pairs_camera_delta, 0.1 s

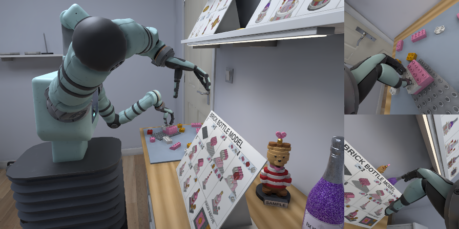R 58 -71 650, 23 97 5, 97 -22 -14, 81, tips 13 -10 103, 18 89 104, 3 89 105. L -21 55 1320, 2 96 29, -77 20 -61, 24, tips 14 -21 106, 18 -57 106, 4 -58 106. Base. Camera 504, -2 -96 -29

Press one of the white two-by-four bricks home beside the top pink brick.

R: position x=-1 y=+0 z=-1 rotation rx=+0.0 ry=+0.0 rz=-0.1 thumb thumb_x=+0 thumb_y=+0 thumb_z=+0 | L: position x=-1 y=-2 z=-1 rotation rx=+0.0 ry=+0.0 rz=-0.1 grip=+6 thumb thumb_x=+0 thumb_y=+4 thumb_z=+0 index index_x=+0 index_y=-2 index_z=+0 middle middle_x=+0 middle_y=-3 middle_z=+0 | base forward=+0 left=+0 turn_left=+0.0
